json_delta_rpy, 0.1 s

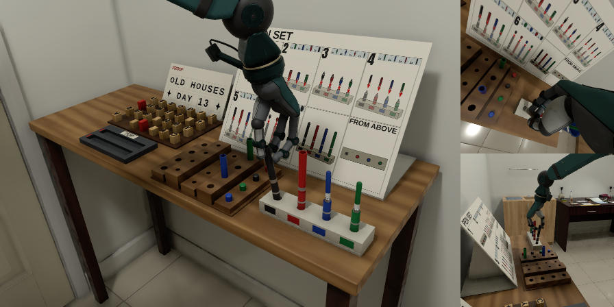R 641 -192 927, -39 -12 -91, 92 3 -40, 10, tips 14 36 123, 24 58 125, 6 64 125. Camera 322 -692 1257, 39 78 -48, 88 -48 -7

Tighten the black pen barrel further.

{"arm": {"position": {"x": 0.6, "y": -0.8, "z": 0.0}, "rotation": {"roll": 0.3, "pitch": -0.1, "yaw": -1.5}, "grip": 0.00}}
